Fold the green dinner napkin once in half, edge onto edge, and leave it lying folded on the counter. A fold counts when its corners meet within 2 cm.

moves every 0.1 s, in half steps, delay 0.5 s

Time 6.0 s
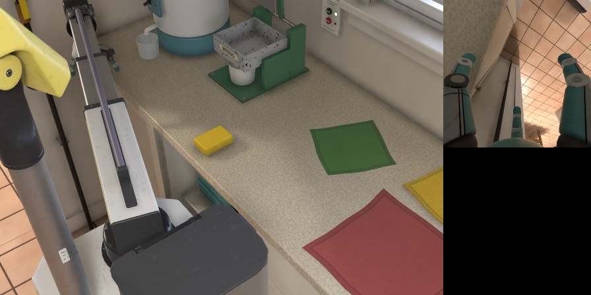C542 R385779654500600500417500444142t500418647i571541647m429541647e392717630

hold
R501500498t500504500i497498500m503498500
R505500496t500507500i494497500m506497500
R510500492t500510500i492495500m508495500
R514500488500502500500t500510500i491495500m509495500
R521500484t500508500i491495500m509495500
R526500480t500506500i491495500m509495500
R534500474501502498500t500505500i491495500m509495500
R538500467501504498500t500506500i491495500m509495500
R532500473t500507500i491495500m509495500
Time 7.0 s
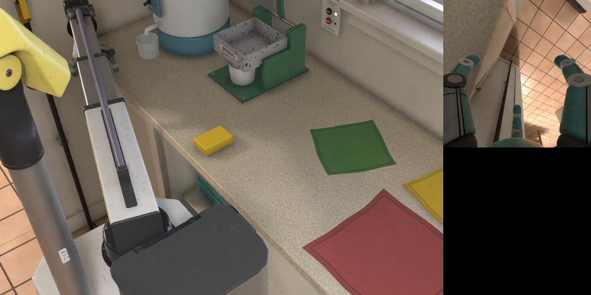C542 R385779654500600500417500444133t500426647i565537647m435537647e392717629

Rt500507500i491495500m509495500
Rt500508500i490494500m510494500
Rt500508500i491495500m509495500
Rt500508500i496498500m504498500
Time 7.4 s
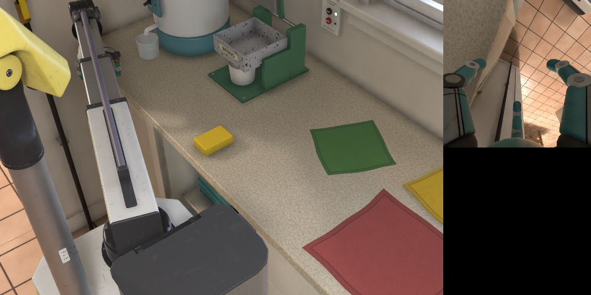C542 R392779649500600500416501446107t500436647i552530647m448530647e399717623

Rt500508500i497498500m503498500
Rt500504500
Rt500505500
Rt500502499i497498499m503498499
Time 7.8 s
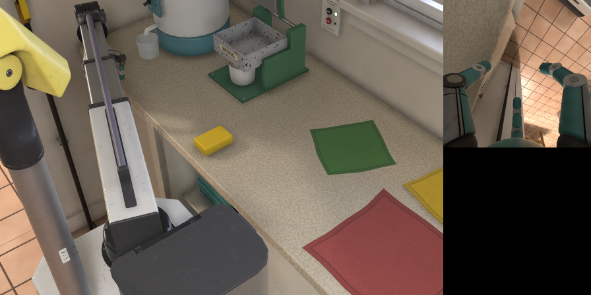C542 R395779646500600501415501447087t500444647i543525647m457525647e401717622

R504500500i499500500m501500500
R517500499t500503500
R538500495500502500500
R563500488500504500500
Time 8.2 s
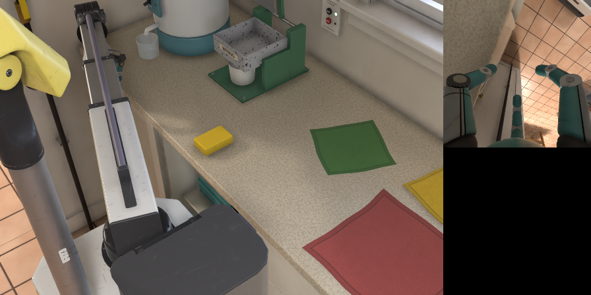C542 R395779646500600500415501447073t500453647i538522647m462522647e400717622

R585500483500506500500
R607500477500506500500
R622500470500506500500
R636500462500506500500
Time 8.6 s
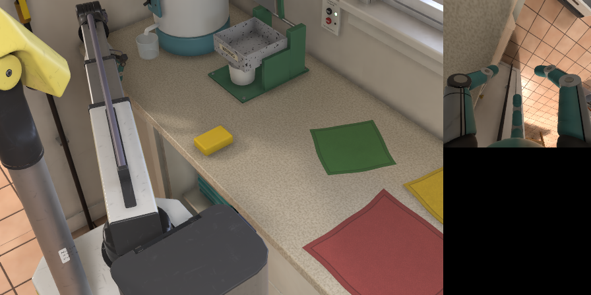C542 R397779646501600500415501447068t500457646i536521647m464521647e402717622

R644500453500508500500
R647500445498510499500
R646500438498510499500
R641500430500508500500
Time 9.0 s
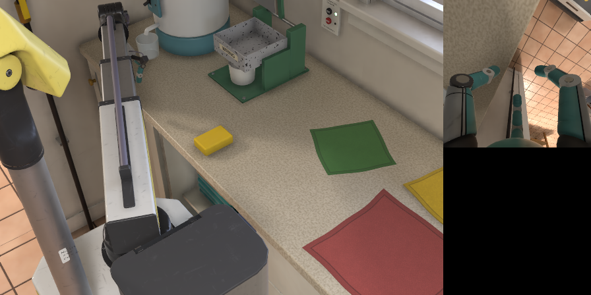C542 R418779641500600500413500450068t500458647i536521647m464521647e422717616

R634500426500508500500
R622500424501508498500
R609500425499508497500
R593500430498508499500
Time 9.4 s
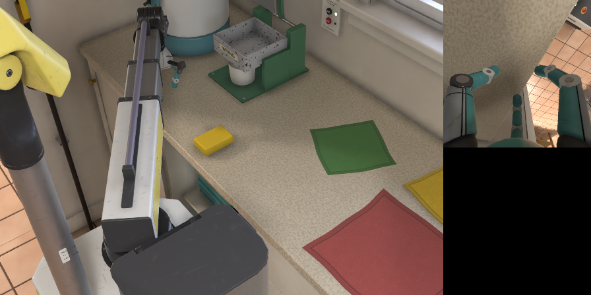C542 R444779632500600500411500455068t500458647i536521647m464521647e441717609

R579500437498506499500
R564500447500504500500
R546500458500504500500
R530500473
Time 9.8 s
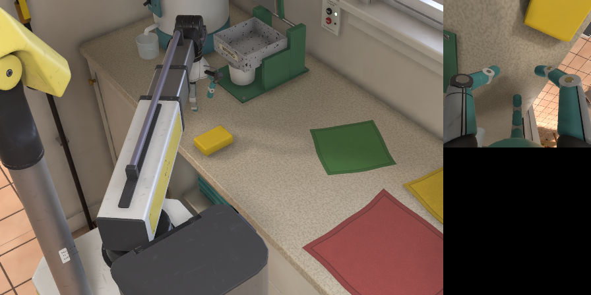C542 R471779617500600501408500460068t500458647i536521647m464521647e464717594

R514500488
R505500496
hold
hold
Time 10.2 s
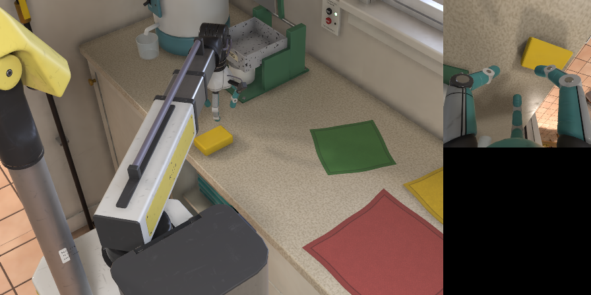C542 R487779604499600500406499465068t500458647i536521647m464521647e480717580

hold
R500500500
R509500501
R524500503500502500500
R544500505500504500500
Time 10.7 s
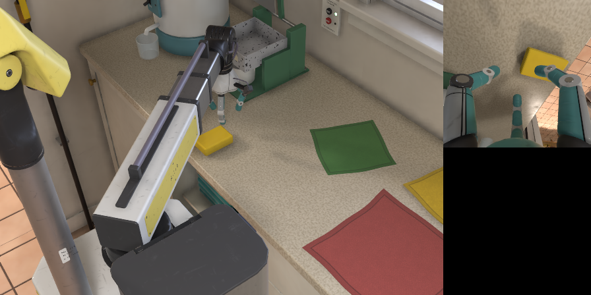C542 R489779602499600500406499465068t500458647i536521647m464521647e482717578

R564500505500506500500
R583500505501506498500
R603500503501506498500
R617500499500508500500
R631500494500508500500
R642500489498510499500
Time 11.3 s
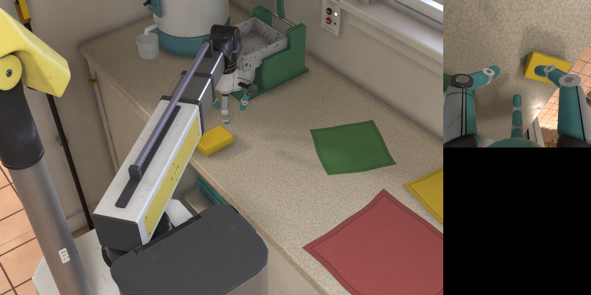C542 R493779602499600500406499466068t500458647i536521647m464521647e485717579

R649500479498510499500
R652500471500510500500
R652500462501510498500
R648500458499510497500
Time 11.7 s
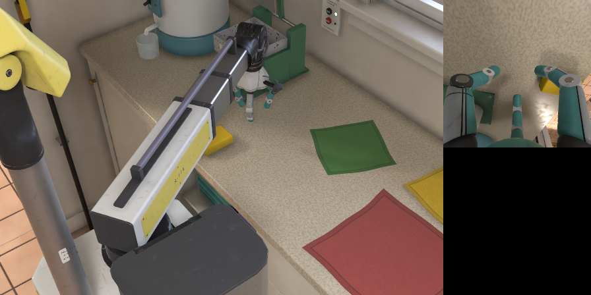C542 R516779603499600500404499472068t500458647i536521647m464521647e509717580

R640500453499508497500
R629500451500508500500
R616500450500508500500
R600500452
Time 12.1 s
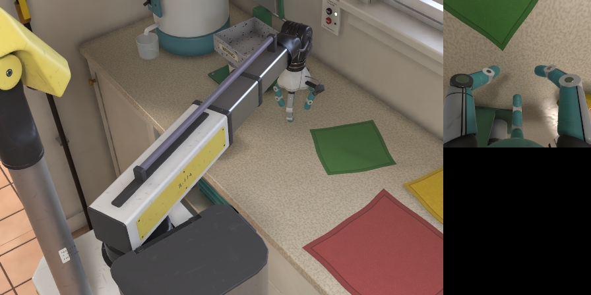C542 R543779599499600500403499477068t500458647i536521647m464521647e529717578

R581500457499504497500
R562500467499504497500
R538500479
R520500491500502500500
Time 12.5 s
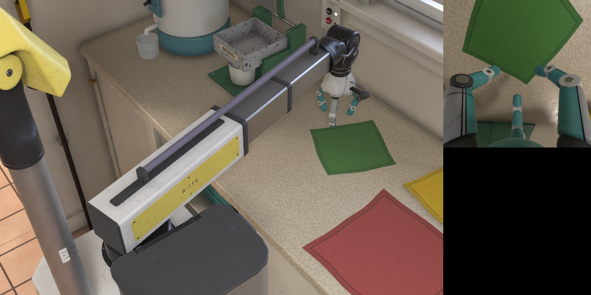C542 R571779590499600500401499483068t500458647i536521647m464521647e554717571

hold
hold
hold
Ri492495501m508495501
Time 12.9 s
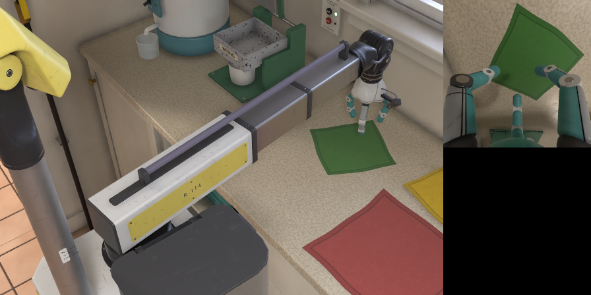C542 R589779581500600500401500487068t500458647i536521647m464521647e570717565

Ri494496503m506496503
Ri494496502m506496502
Ri493496502m507496502
Ri491495500m509495500
Ri491495500m509495500
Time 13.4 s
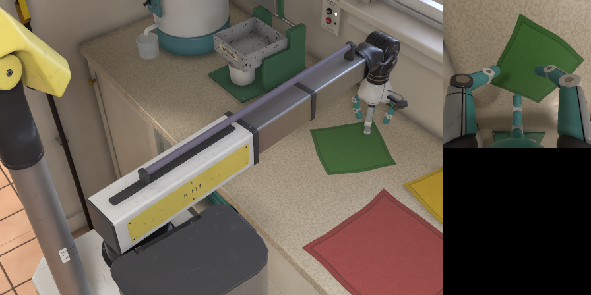C542 R591779580500600500401500488067t500458647i536521647m464521647e572717564

Ri490494498m510494498
Ri490494498m510494498
Ri489494497m511494497
hold
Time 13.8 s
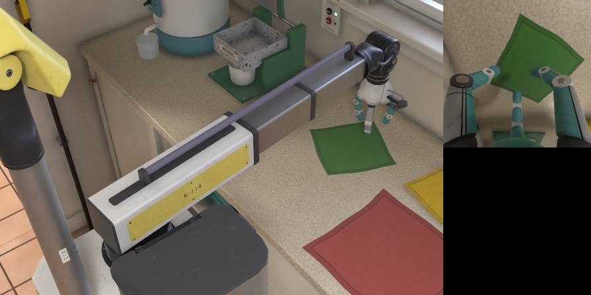C542 R591779580500600500401500488054t500458647i528516650m472516650e572717564

hold
hold
hold
R500510500e500510500
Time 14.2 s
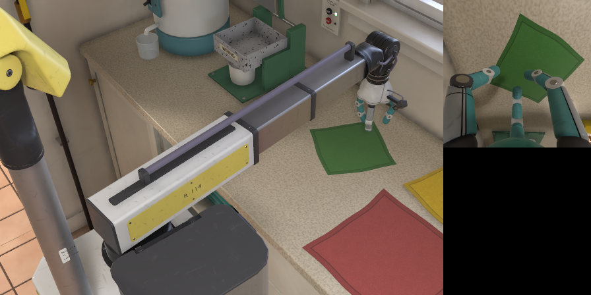C542 R591779580500600500401500488039t500458647i518510649m482510649e572717564

R500526500e500528500
R500544500e500540500
R500554500e500548500
R500556500e500548500
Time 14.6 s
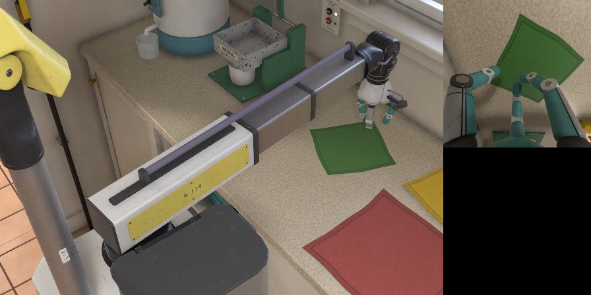C542 R591779580500600500401500488027t500458647i510506647m490506647e572717564

R500550500e500548500
R500538500e500538500
hold
hold
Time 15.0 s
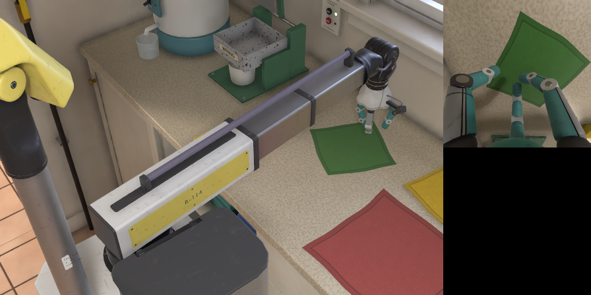C542 R591784580500600500401500488027t500458647i510506647m490506647e572721564

hold
hold
hold
hold
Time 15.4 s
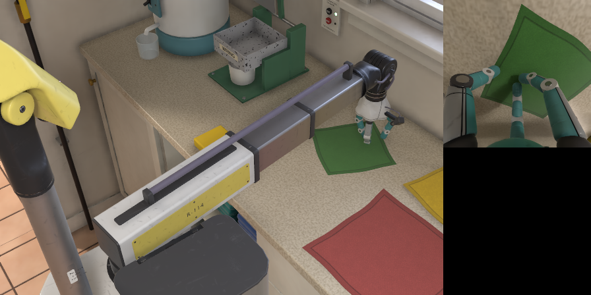C542 R591793580500600500401500488027t500458647i510506647m490506647e572731564

R498502499
R498504499
R500506500
R500506500
R500508500
R500508500
R500510500
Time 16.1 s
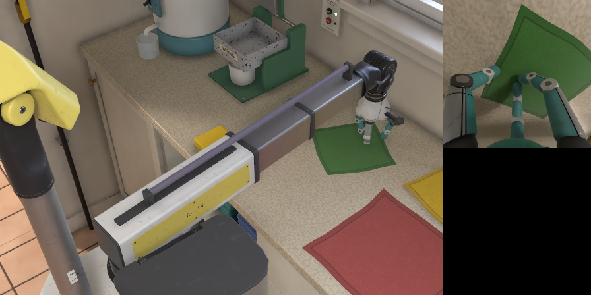C542 R591793580500600500401500488027t500458647i510506647m490506647e572731564

R500508500
R500508500
R500506500
R500500500
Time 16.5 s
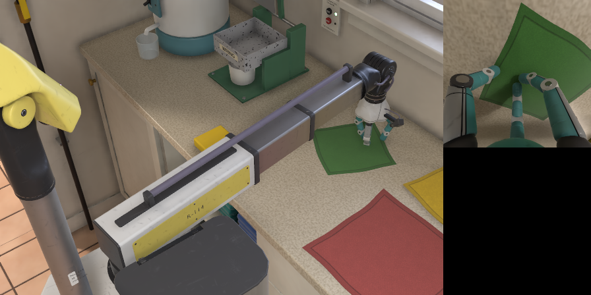C542 R591795580500600500401500488027t500458647i510506647m490506647e572733563

hold
hold
hold
hold
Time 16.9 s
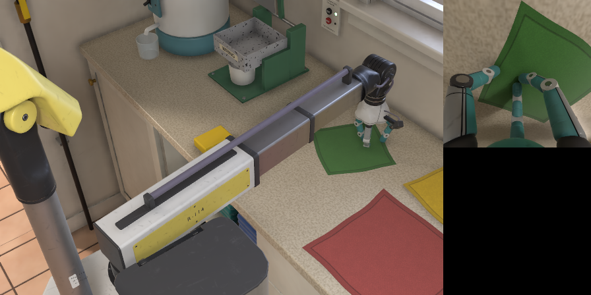C542 R591796580500600500401500488027t500458647i510506646m490506646e572735564

hold
hold
R500502500
hold
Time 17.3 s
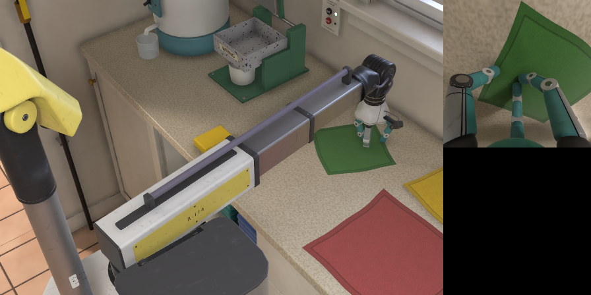C542 R591796580500600500401500488027t500458647i510506646m490506646e572734563

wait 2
Rt500514500
hold
Rt500514500
hold
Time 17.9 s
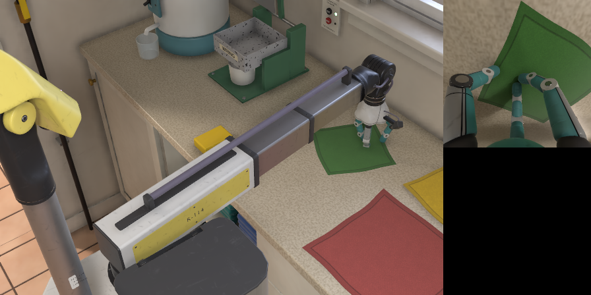C542 R591796580500600500401500488027t500458647i510506646m490505646e572735563

hold
hold
hold
Rt500505499
hold
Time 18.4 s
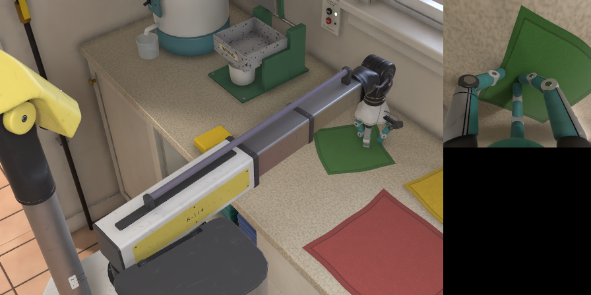C542 R591796580501600501401501488020t500468647i509507646m490506646e572735563

hold
hold
R499500502
R499498502
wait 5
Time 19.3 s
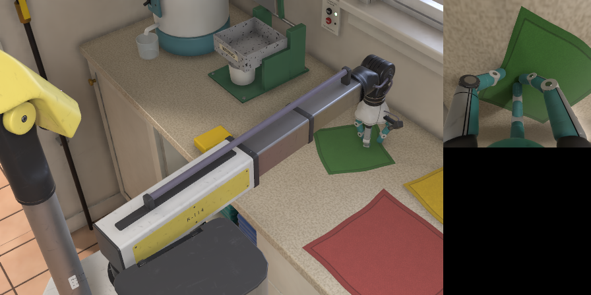C542 R591796580501600500401501488020t500469647i509507646m490506646e572735563

R500500500
R500502500
hold
hold
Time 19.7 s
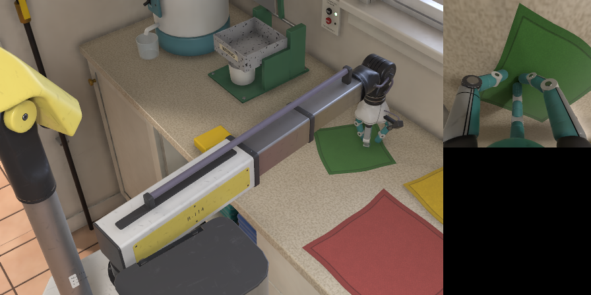C542 R591796580500600500401500488017t500473646i510506646m490506646e572734564

hold
Rt500507500
hold
hold
hold
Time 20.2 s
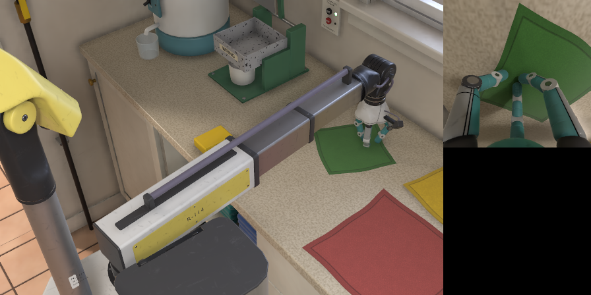C542 R591796580500600500401500488017t500474646i510506646m490506646e572734564

hold
hold
hold
hold
hold
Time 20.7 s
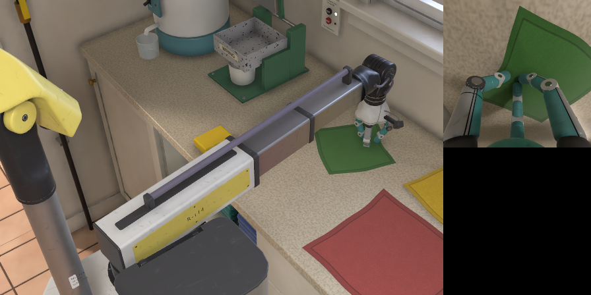C542 R591796580500600500401500488014t500478647i510507646m490507646e572734564

Rt500510500
hold
hold
hold
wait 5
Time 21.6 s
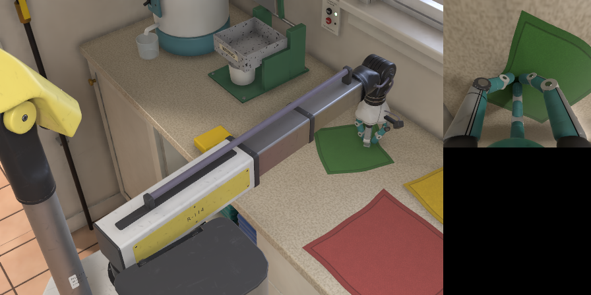C542 R591796580501600500401501488008t500486647i510507646m490506646e572734563

Rt500509498
hold
hold
hold
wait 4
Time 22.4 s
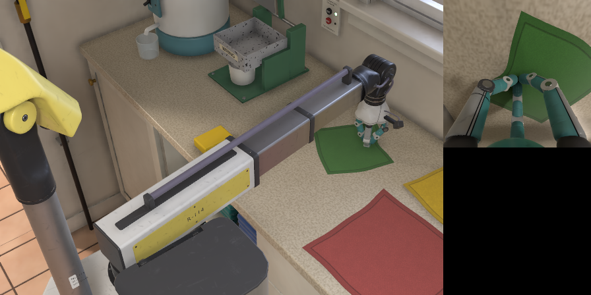C542 R591796580500600500401500488002t500494645i510506646m491506646e572735564

hold
R500496500
R500488500e498488499
R500480500e498480499
R498482499e498484499
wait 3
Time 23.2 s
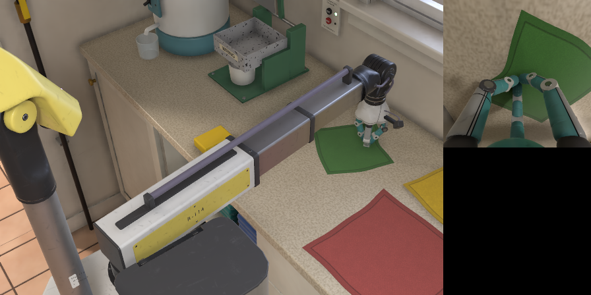C542 R591796580500600500401500488002t500495645i510506646m490506646e572734564

R506500501t500492501i502500500m498501500
R513500501t500488501i505502500m495502500
R527500502t500486501i508504500m492504500
R534500502t500488500i509506500m490505500
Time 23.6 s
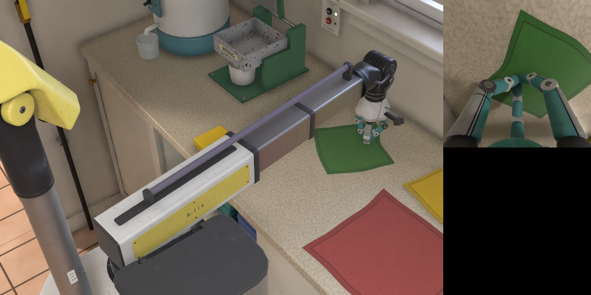C542 R591793580500600500401500488003t500495645i510506646m490506646e572731563

R540500503t500489500i510506500m490506500
R539500505t500489500i510506500m490506500
R530500504t500489500i511506500m490506500
R519500504t500489500i511506500m490506500
R509500501t500489500i511506500m490506500
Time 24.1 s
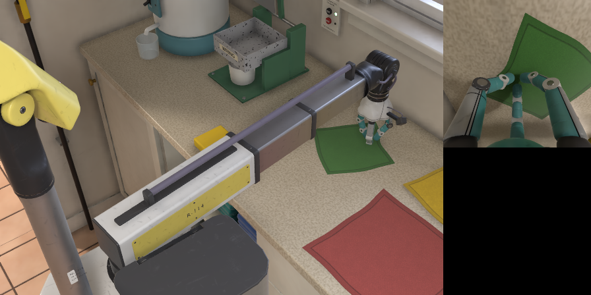C542 R595793580500600500401500488019t500482646i515509646m485509646e576731564

Rt500489500i510506500m489506500
Rt500489500i510506500m489506500
Rt500489500i510506500m489506500
Rm493504500
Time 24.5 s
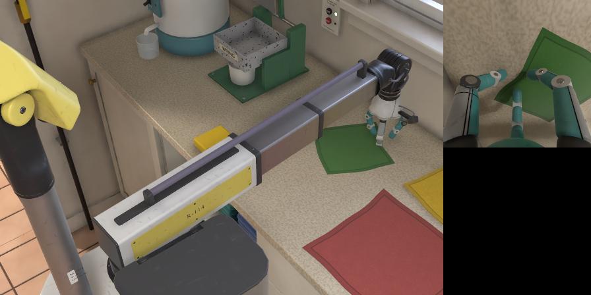C542 R601793581500600500401500488043t500470646i525515646m475515646e582731565

hold
hold
hold
R500502500
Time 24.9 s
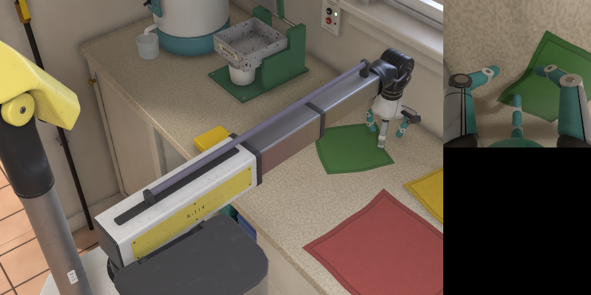C542 R602793581500600500401500488071t500456646i538522646m462522646e583731565

R500504500
R500506500
R500508500
R500508500
R500510500
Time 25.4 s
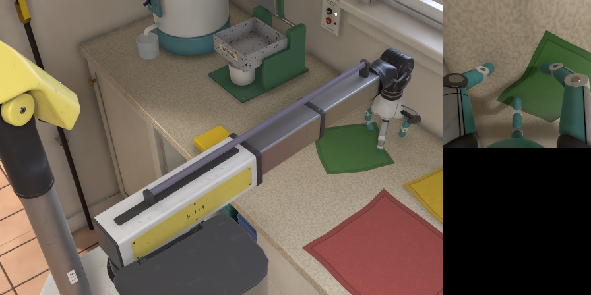C542 R602793581500600500401500488087t500449646i545526646m455526646e583731565

R500508500
R500508500
R500506500
R500506500
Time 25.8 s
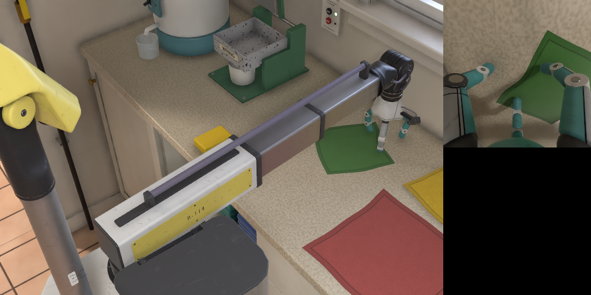C542 R602795581500600500401500488087t500449646i545526646m455526646e583733565

R502500501
R502498501i501501501m500501501
hold
Ri501500501m500501501
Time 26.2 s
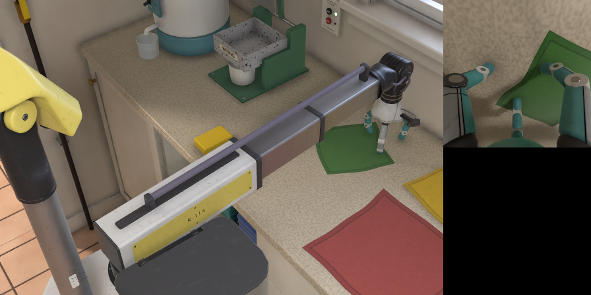C542 R602796581500600500401500488087t500449646i545526646m455526646e583734565

Ri501500501m500501501
Rt500503501i498498501m503499501
Rt500507500i494497500m506497500
Rt500510500i491495500m509495500
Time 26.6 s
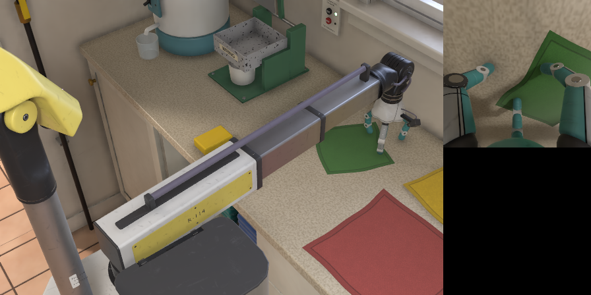C542 R602796581499600500401499488087t500449646i545526646m455526646e583735565

Rt500511500i489494500m511495500
Rt500511500i490494500m511494500
Rt500511500i490494500m511494500
Rt500505500i490494500m511494500
Rt500505500i490494500m511494500
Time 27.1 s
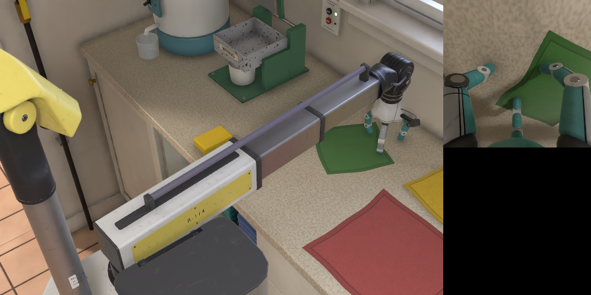C542 R602796581499600500401499488084t500452647i544525647m456525647e583735565

Rt500503499i497499499m503499499
Rt500511497i489494497m511494496
Rt500502500i498499500m503499500
Ri497499501m503499501
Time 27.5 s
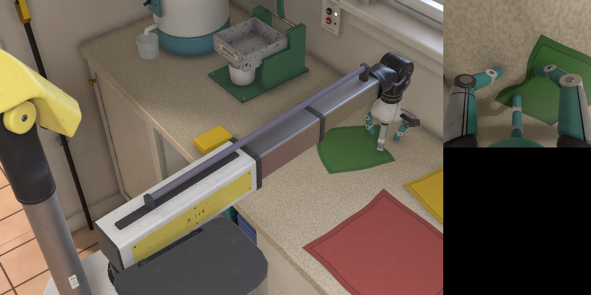C542 R602796581499600500401499488061t500465647i536520646m464520647e583735565

Rt500499501i499500501m500500501
Rt500509497i489494496m511494496
Rt500499501i500500501m501500501
Rt500496501i501501501
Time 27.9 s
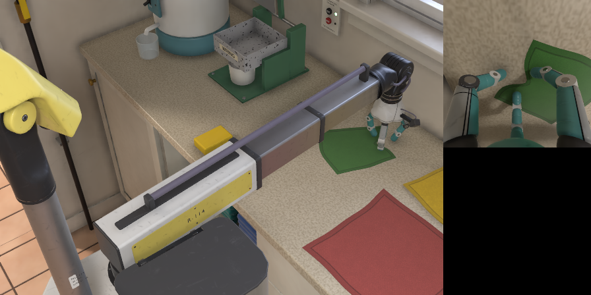C542 R602796581499600500401499488041t500475645i527515645m474515645e583735565

hold
Rm497502501
Ri502501501m497502501
Rm496502501
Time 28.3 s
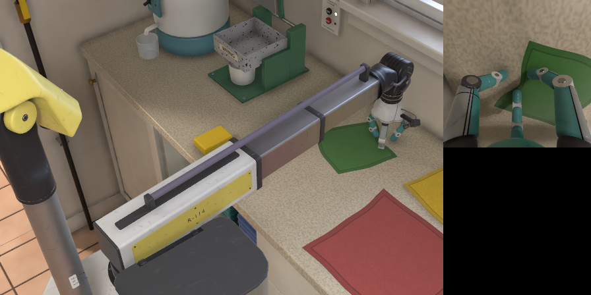C542 R602796581500600500401500488036t500475645i523513645m477513645e583735565

Rm496502501
Rm496503501
hold
hold
hold
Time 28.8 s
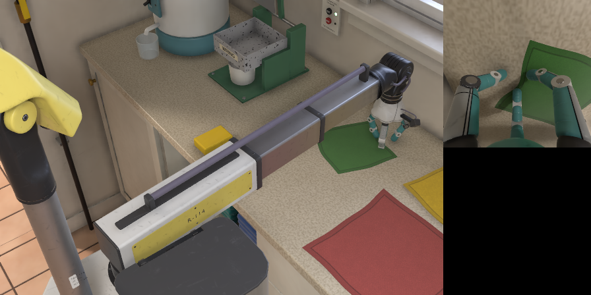C542 R602796581500600500401500488039t500471647i524514646m477513646e583735565

hold
hold
R499502502m497502501
hold
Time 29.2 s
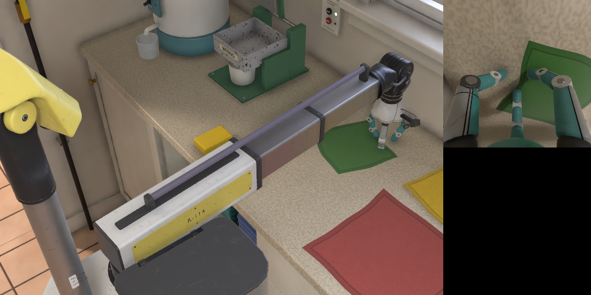C542 R602796580500600500401500488040t500471646i524514646m475514646e583735565

hold
Ri501501501m497503502
Rt500504500i498499501m502500501
Rt500505500i497499501m503499501
Rt500505500m504499500
Rt500505500i496498500m504499500
Rt500505500i495498500
Rt500505500m503499501
Rt500505500i495498500m503499501
Rt500505500i495498500m504499500
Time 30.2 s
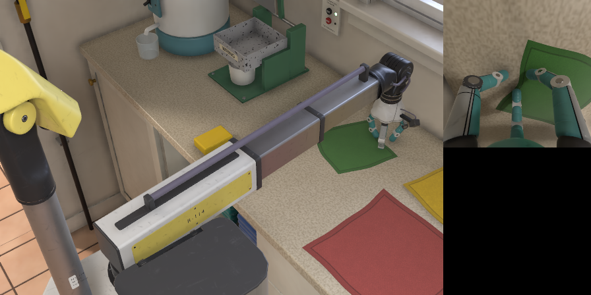C542 R602796581499600500401499488035t500475646i523513647m477512646e583735565

Rt500505500i501501500m499501500
Rt500505500
Rt500505500
Rt500504500i501501501m499501501
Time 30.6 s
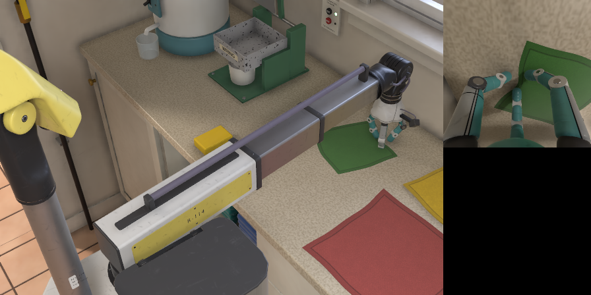C542 R602796581499600500401499488026t500482646i520511646m479511646e583735565

Rt500505500
Rt500505500i502501501
Rt500505500
Rt500505500
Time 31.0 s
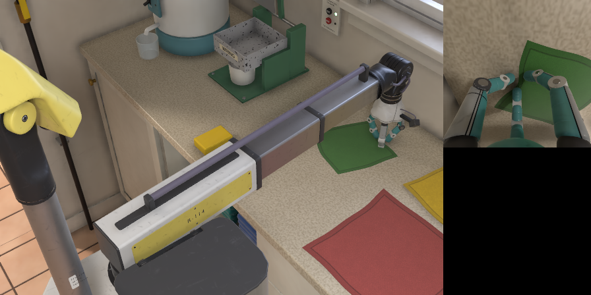C542 R602796581500600500401500488023t500487646i519511646m479512646e583735565

Rt500505500
Rt500504500
Rt500504497i494496498m506496498
Rt500512492i483490492m518490492
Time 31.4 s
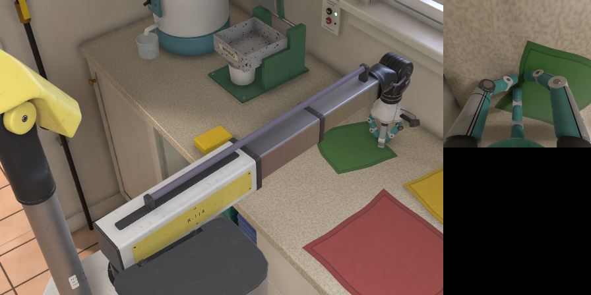C542 R602796581500600500401500488019t500493646i519511646m479512646e583735565

Rt500519486i473485484m527484484
Ri477487485m523487485
Rt500492505i506503504m494503504
Rt500494506i503502505m496502505
